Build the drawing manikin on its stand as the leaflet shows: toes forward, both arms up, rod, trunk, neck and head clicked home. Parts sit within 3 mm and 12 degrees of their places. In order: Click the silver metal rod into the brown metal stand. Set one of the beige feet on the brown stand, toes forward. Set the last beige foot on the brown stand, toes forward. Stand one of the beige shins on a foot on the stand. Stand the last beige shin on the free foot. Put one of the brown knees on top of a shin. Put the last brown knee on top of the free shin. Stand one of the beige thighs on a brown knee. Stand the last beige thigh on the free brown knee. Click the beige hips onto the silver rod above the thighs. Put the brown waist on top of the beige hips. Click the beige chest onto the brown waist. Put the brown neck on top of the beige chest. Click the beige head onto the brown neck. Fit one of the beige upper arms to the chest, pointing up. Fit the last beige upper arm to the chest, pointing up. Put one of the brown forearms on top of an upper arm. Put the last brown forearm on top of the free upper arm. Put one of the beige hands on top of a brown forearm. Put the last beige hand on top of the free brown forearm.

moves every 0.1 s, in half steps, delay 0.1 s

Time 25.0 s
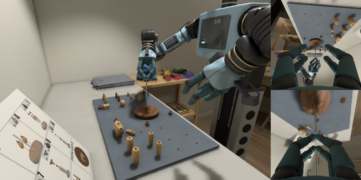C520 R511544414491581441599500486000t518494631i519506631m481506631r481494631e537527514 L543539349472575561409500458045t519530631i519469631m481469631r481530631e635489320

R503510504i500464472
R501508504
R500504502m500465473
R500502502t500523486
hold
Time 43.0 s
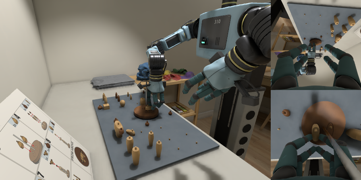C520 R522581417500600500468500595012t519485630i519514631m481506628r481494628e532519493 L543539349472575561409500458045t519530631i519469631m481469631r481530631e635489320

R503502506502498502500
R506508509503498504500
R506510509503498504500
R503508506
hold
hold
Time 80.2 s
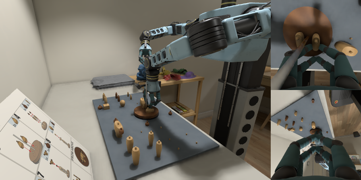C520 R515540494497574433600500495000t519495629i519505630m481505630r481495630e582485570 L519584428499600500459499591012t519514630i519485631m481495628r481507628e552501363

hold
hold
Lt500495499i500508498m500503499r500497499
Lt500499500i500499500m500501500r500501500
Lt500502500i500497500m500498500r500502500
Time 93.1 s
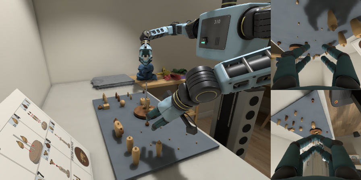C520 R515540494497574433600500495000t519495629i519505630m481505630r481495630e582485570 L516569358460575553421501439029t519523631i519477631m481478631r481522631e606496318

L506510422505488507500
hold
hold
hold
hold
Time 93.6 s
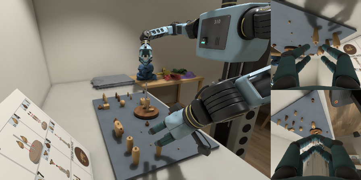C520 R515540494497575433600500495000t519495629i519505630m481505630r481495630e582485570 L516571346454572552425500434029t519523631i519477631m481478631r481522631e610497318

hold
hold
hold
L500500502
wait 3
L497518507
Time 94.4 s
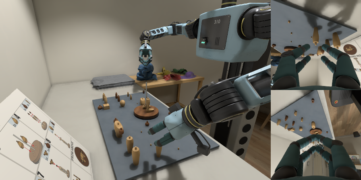C520 R515540494497575433600500495000t519495629i519505630m481505630r481495630e582485570 L516571346454572552425500434029t519523631i519477631m481478631r481522631e610497318

L494538511
L492548514e472514505
L492542510e472512505
L497526505
hold
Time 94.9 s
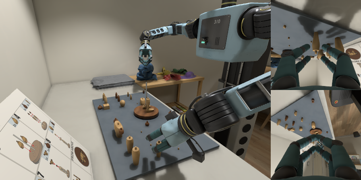C520 R515540494497575433600500495000t519495629i519505630m481505630r481495630e582485570 L514578348454572553425500434029t519523631i519477631m481478631r481522631e606499319

L502502502
hold
hold
hold
Lt500495500i500505500m500505500r500495500
hold
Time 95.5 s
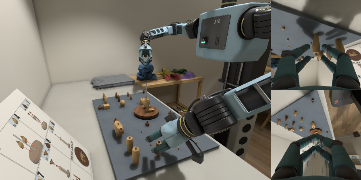C520 R515540494497575433600500495000t519495629i519505630m481505630r481495630e582485570 L514579348454572552425500434029t519523631i519477631m481478631r481522631e605499319

Lt500495500i500505500r500495500
Lt500495500i500505500m500505500r500495500
Lt500496500i500505500m500504500r500496500
L502500500t500497499i500504499m500503499r500497499
Lt500495497i500509496m500506497r500493497
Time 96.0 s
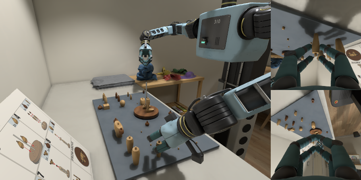C520 R515540494497575433600500495000t519495629i519505630m481505630r481495630e582485570 L514579348454572552425500434017t519516632i519483632m481485631r481515631e605499319

Lt500495498
Lt500494498i500509497m500506498r500494498
hold
hold
Li500509497
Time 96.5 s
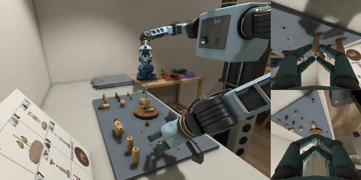C520 R515540494497575433600500495000t519495629i519505630m481505630r481495630e582485570 L514579348454572552425500434015t519515631i519484631m481492628r481508628e605499319

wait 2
L502484500
L500466502
L500440510
L498420523
L494408544
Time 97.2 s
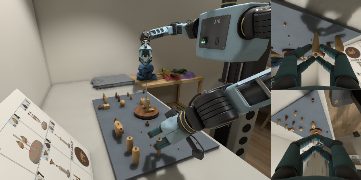C520 R515540494497575433600500495000t519495629i519505630m481505630r481495630e582485570 L514575348454572552425500434015t519515631i519484631m481492628r481508628e607498318

L490406565
L487414582
L485420594
L484426599
L484428601
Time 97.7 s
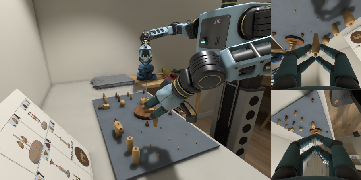C520 R515540494497575433600500495000t519495629i519505630m481505630r481495630e582485570 L512556362454572552425500434015t519515631i519484631m481492628r481508628e609493318

L485428603
L485432605e449482508
L484440607e439480512
L482452611
L481472616
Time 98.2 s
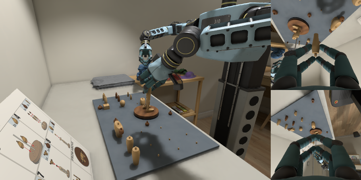C520 R515540494497575433600500495000t519495629i519505630m481505630r481495630e582485570 L508542384454572552425500434015t519515631i519484631m481492628r481508628e600490319

L482490619
L482506619
L482516619
L482524619e405502557
L485530617
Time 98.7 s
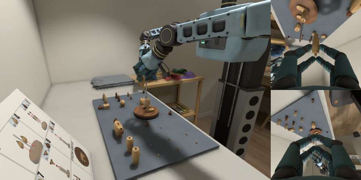C520 R515540494497575433600500495000t519495629i519505630m481505630r481495630e582485570 L504539409454572552425500434015t519515631i519484631m481492628r481508628e582489326

L493548605
L503568583
L518588541
L531598502e503550504
L536594477
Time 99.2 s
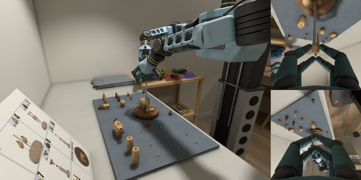C520 R515540494497574433600500495000t519495629i519505630m481505630r481495630e582485570 L502551430454572552425500434015t519515631i519484631m481492628r481508628e567494337

L533578469
L522550477
hold
hold
hold
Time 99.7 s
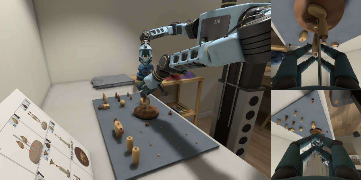C520 R515540494497575433600500495000t519495629i519505630m481505630r481495630e582485570 L507566426454572552425500434015t519515631i519484631m481492628r481508628e571502335

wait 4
L502498498
hold
hold
L504498497
hold
hold
hold
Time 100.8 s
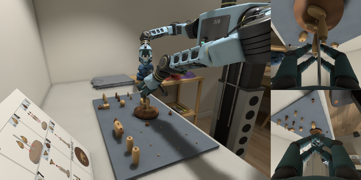C520 R515540494497574433600500495000t519495629i519505630m481505630r481495630e582485570 L508565425454572552425500434015t519515631i519484631m481492628r481508628e571501335

L502506500
L504512499502500498500
L504516499
L504518499
L504518499
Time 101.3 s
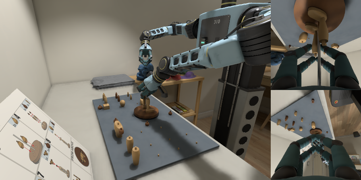C520 R515540494497574433600500495000t519495629i519505630m481505630r481495630e582485570 L508567425455572553425501434015t519515631i519484631m481492628r481508628e571502335

L502516500
hold
Lt500495499i500510496
hold
hold
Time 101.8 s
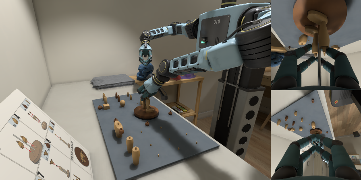C520 R515540494497574433600500495000t519495629i519505630m481505630r481495630e582485570 L508570426455572553425501434015t519515631i519484631m481492628r481508628e571504336

Lt500497499i500505499
Lt500500499i500499500
Lt500502499i500497500m500498500r500502500
Lt500504500i500496500m500495500r500505500
Lt500506500i500494500m500491501r500510501
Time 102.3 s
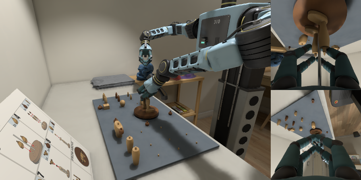C520 R515540494497574433600500495000t519495629i519505630m481505630r481495630e582485570 L508570426455572553425501434019t519517630i519482631m481491628r481508628e571504336

Li500496500m500490502r500511502
Lm500491502r500509502
Lm500494502r500506502
Lm500496501r500504501
hold
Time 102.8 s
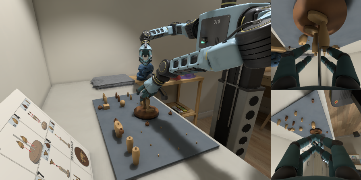C520 R515540494497574433600500495000t519495629i519505630m481505630r481495630e582485570 L508570426455572552425501434029t519523631i519478631m481479630r481521631e571504336

hold
L510478490
L517458483e515470481
L524436475e523454471
L527428470
L531424460497502496500
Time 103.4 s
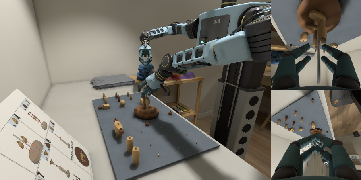C520 R515540494497574433600500495000t519495629i519505630m481505630r481495630e582485570 L510563423455572552425501434029t519523631i519478631m481478631r481522631e573500333

L533430447493504493500
L537454426488508490500
L537482407486510488500
L539510395485510487500
L540528397483510487500
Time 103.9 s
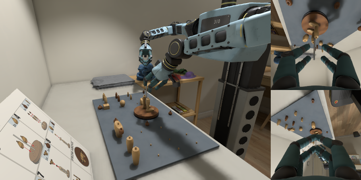C520 R515540494497574433600500495000t519495629i519505630m481505630r481495630e582485570 L517553408460578549423500436029t519523631i519478631m481478631r481522631e584491325

L553548423483510485500e547496481
L566562461481510485500
L571568511481510487500
L573568551481510487500
L567566577481510487500
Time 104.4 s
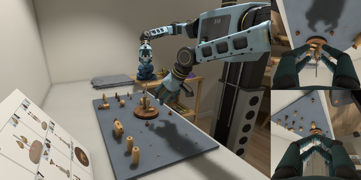C520 R515540494497575433600500495000t519495629i519505630m481505630r481495630e582485570 L529564398471587541418500442029t519523631i519478631m481478631r481522631e593491321

L561566586481510487500
L548570581482508489500
L531570569484508491500
L519550545e440526548
Le468508526
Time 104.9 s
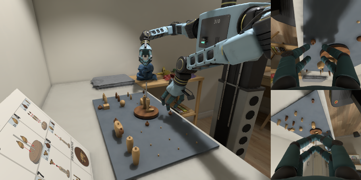C520 R515540494497575433600500495000t519495629i519505630m481505630r481495630e582485570 L540579414481593530415500448029t519523631i519478631m481478631r481522631e576498330

L505506505
hold
L502498500500500500500
hold
hold
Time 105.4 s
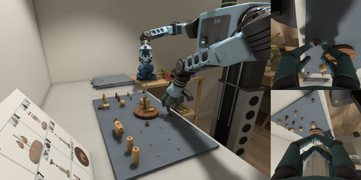C520 R515540494497574433600500495000t519495629i519505630m481505630r481495630e582485570 L541581416482594529415500448029t519523631i519478631m481478631r481522631e572499333

L499514504
L497530507
L496536509
L498532509
L499520506
